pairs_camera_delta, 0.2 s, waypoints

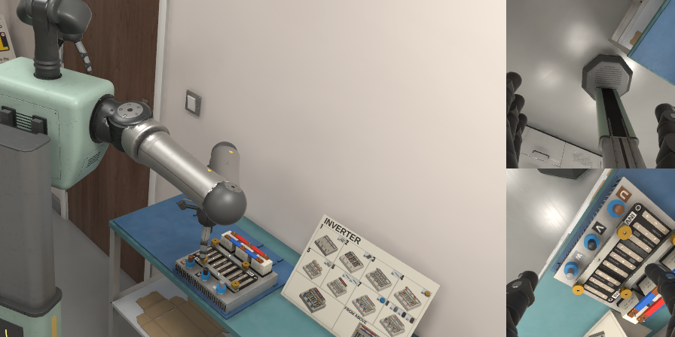R -141 221 1692, -13 84 52, 10 -52 85, 108, tips 0 -63 145, 23 103 129, 0 62 147, -23 103 129. L -614 -350 1865, -14 86 49, 94 28 -22, 126, tips 0 76 145, 23 -74 147, 0 -74 147, -23 -74 147. Base. Camera 1239, 14 -86 -49

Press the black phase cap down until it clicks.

R: position x=+0 y=+0 z=-1 grip=+18 thumb thumb_x=+0 thumb_y=-13 thumb_z=-1 index index_x=+0 index_y=+0 index_z=+0 middle middle_x=+0 middle_y=+11 middle_z=-1 ring ring_x=+0 ring_y=+0 ring_z=+0 | L: position x=+0 y=+0 z=-1 | base forward=+0 left=+0 turn_left=+0.0
